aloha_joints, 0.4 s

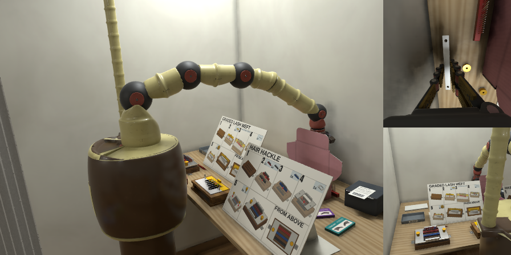R joints -2 73 12 40 1 50 -102, 859 29 50, 7 2 -100, -97 -22 -7, 15. Torso joints 343. Base. Camera 31 -1217 662, 17 95 -25, 98 -20 -9
[-0.028, 1.272, 0.211, 0.704, 0.022, 0.877, -1.782, 0.11, 0.343, 0.000, 0.000, 0.000]

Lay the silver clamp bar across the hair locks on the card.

[-0.047, 1.152, 0.250, 0.801, 0.020, 0.859, -1.762, 0.00, 0.343, 0.000, 0.000, 0.000]
